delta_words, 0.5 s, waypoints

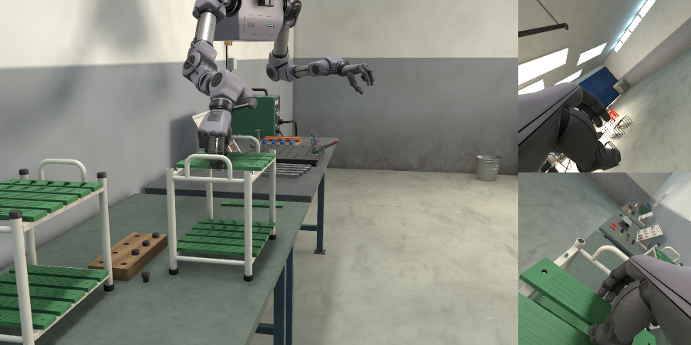R -102 275 1388, -2 100 -1, -20 -1 -98, 41, tips 14 14 124, 23 70 126, 5 69 126, -12 43 56, -28 40 51. L 428 126 2198, 41 77 -48, -42 63 65, 43, tips 15 -18 124, 23 -76 126, 5 -75 126, -11 -40 66, -27 -38 60. Base. Camera 556, 0 21 98, 100 0 0

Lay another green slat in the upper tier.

R up 9 away 1 open 9t500493500i500502500m500502500r500499500l500499501 L right 0 close 1t500500500i500500500m500500500r500499499l500500499 B500500500
